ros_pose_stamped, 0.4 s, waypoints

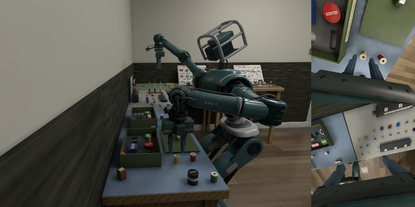R 381 -335 319, 0 0 -100, 0 -100 0, 110. L 383 469 58, 0 0 -100, -100 -8 0, 36. Base. Camera 506 1070 400, -7 -96 -26, -100 7 0
right_pose: {position: {x: 0.3814, y: -0.3355, z: 0.3187}, orientation: {x: -1.000, y: 0.000, z: 0.000, w: 0.000}}
right_gripper: {position: 0.1100}
left_pose: {position: {x: 0.3835, y: 0.4687, z: 0.0579}, orientation: {x: -0.735, y: 0.678, z: 0.000, w: 0.000}}
left_gripper: {position: 0.0356}
base: {forward: 0.0000, left: 0.0000, turn_left: 0.000}

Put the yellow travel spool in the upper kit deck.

right_pose: {position: {x: 0.3815, y: -0.3354, z: 0.3187}, orientation: {x: -1.000, y: 0.000, z: 0.000, w: 0.000}}
left_pose: {position: {x: 0.3826, y: 0.4693, z: 0.0273}, orientation: {x: -0.735, y: 0.678, z: 0.001, w: 0.000}}
